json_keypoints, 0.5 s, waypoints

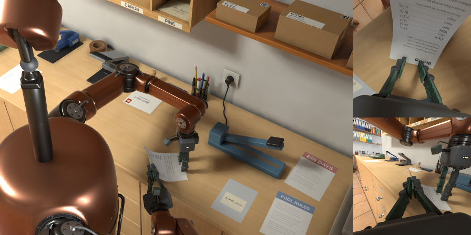R 353 174 92, 1 100 -3, 93 0 36, 1. L 496 242 23, 0 0 -100, 1 100 0, 40. Camera 196 -804 1348, 17 69 -70, 98 -20 5
{"right": {"points": [351.0, 54.1, 95.8, 342.6, 174.1, 88.2, 362.5, 174.0, 95.9]}, "left": {"points": [495.9, 241.5, 142.8, 496.5, 271.9, 22.8, 495.7, 211.4, 22.7]}}

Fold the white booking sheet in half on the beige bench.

{"right": {"points": [382.3, 54.1, 110.6, 373.3, 174.0, 104.3, 393.6, 173.7, 103.2]}, "left": {"points": [495.4, 241.3, 140.4, 495.8, 272.0, 20.6, 494.9, 211.5, 20.3]}}
